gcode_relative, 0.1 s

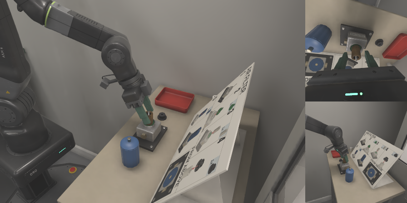R 497 206 979, 34 16 -93, -42 91 0, 51. Camera 815 -247 1443, -44 67 -60, 83 55 0

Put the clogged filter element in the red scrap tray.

G91 G1 X0.1 Y0.5 Z-1.5
